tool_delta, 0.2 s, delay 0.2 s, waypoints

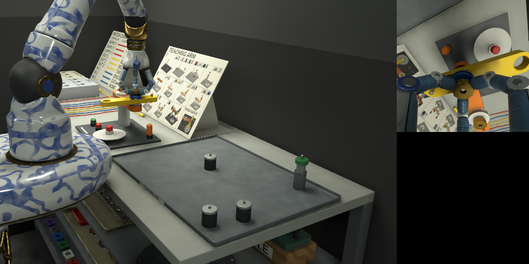R -200 340 1380, -3 100 2, -94 -3 35, 26, tips 0 -21 131, 19 10 131, -19 11 132. Base. Camera 499, 1 32 95, 100 -3 0

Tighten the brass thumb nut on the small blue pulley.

R501500500500500557485t500508496i488494493m512492492 B500500500
